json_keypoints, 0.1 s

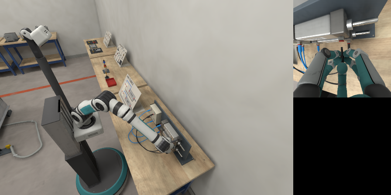R 564 -422 177, 43 30 -85, -75 -41 -52, 18, tips 0 -18 147, 17 -6 147, 9 8 145, 12 -17 93, -8 -4 141. Base. Camera 197 -819 1090, 33 68 -65, 90 -43 1
{"arm": {"points": [512.4, -457.9, 279.4, 578.0, -414.5, 186.7, 549.3, -430.1, 167.0], "thumb": [0.0, -18.4, 146.6], "index": [17.3, -5.6, 146.5], "middle": [8.8, 8.1, 144.9], "ring": [12.4, -16.9, 93.0], "little": [-7.5, -4.4, 141.2]}, "base": [0.0, 0.0, 0.000]}

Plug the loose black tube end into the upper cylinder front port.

{"arm": {"points": [523.3, -457.4, 281.5, 582.8, -418.1, 184.3, 565.2, -427.3, 172.6], "thumb": [0.0, -18.3, 146.6], "index": [17.1, -5.6, 146.5], "middle": [-3.0, -1.7, 135.7], "ring": [12.1, -16.6, 93.0], "little": [4.8, 3.1, 130.9]}, "base": [0.0, -0.1, 0.000]}
